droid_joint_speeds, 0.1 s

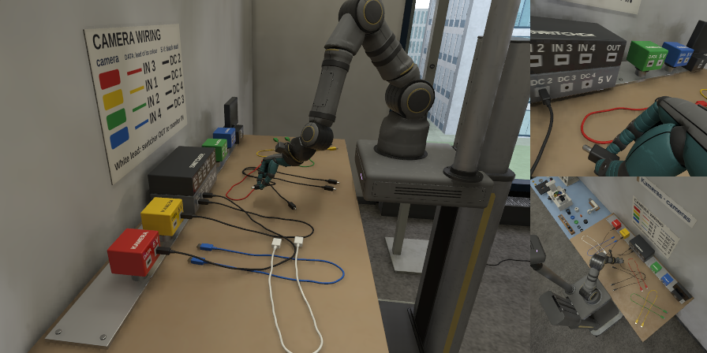R joints -15 32 20 130 75 -48 13, 451 142 65, 42 27 -87, 54 -84 0, 2, tips 15 27 104, 14 47 105, 5 37 53. Torso joints 591. Base. Camera 316 1045 495, 12 -90 -41, -99 -14 1

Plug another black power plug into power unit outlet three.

[-0.05, 0.28, 0.02, -0.53, 0.64, -0.32, -0.17, 1.00, 0.000, 0.000, 0.000, 0.000, 0.000, 0.000, 0.000, 0.000, 0.000, 0.000, 0.000, 0.000, 0.00]
